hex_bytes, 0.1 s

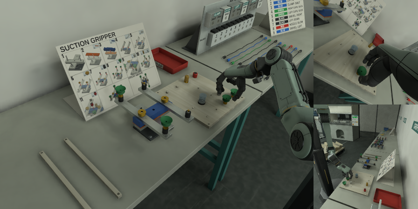R 347 615 870, -2 100 6, -72 -6 69, 49, tips 20 22 148, 31 90 150, 8 90 149, -13 49 79. Base. Camera 669, 4 62 78, 100 -6 0

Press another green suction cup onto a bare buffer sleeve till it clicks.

8007FC859800800800A198008338008007DA8008007DA800800800800800800800
